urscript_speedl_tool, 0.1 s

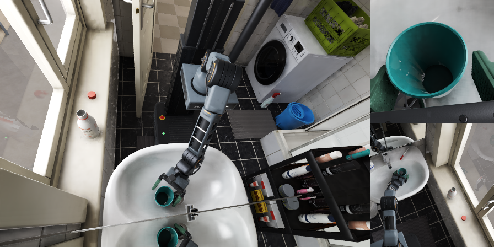R 89 761 87, -51 50 -70, -81 0 58, 94. Camera 811, 19 86 48, 98 -22 0

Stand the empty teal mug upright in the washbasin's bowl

speedl(in_tool([0.137, 0.002, -0.124, 0.00, 0.00, 0.00]), a=5)
rq_move(0)
